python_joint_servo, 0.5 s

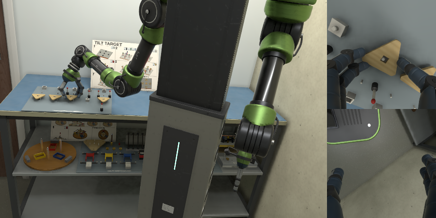R joints 0 -47 123 0 -104 0, 129 -220 758, 21 0 -98, 98 0 21, 126, tips 0 -75 146, 12 74 147, -12 74 147. L joints 70 17 89 -40 -96 -108, 183 715 883, 0 0 -100, -87 50 0, 47, tips 0 34 145, 12 -34 146, -12 -27 147. Torso joints 653. Base. Camera -960 -183 1509, 86 28 -42, 36 -93 12
right.servo_j([-0.001, -0.827, 2.145, -0.001, -1.809, -0.002])
right.gripper.move(0.126)
right.move_thumb(0.000, -0.075, 0.146)
right.move_index(0.012, 0.074, 0.147)
right.move_middle(-0.012, 0.074, 0.147)
left.servo_j([1.227, 0.302, 1.553, -0.690, -1.678, -1.889])
left.gripper.move(0.047)
left.move_thumb(0.000, 0.034, 0.145)
left.move_index(0.012, -0.034, 0.146)
left.move_middle(-0.012, -0.027, 0.147)
torso.move(0.653)
base.move(0.000, 0.000, 0.000)

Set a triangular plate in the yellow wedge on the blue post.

right.servo_j([0.000, -0.827, 2.145, -0.002, -1.809, -0.004])
left.servo_j([1.114, 0.325, 1.674, -0.726, -1.843, -1.889])
left.gripper.move(0.033)
left.move_thumb(0.000, 0.028, 0.144)
left.move_index(0.012, -0.029, 0.146)
left.move_middle(-0.012, -0.020, 0.145)
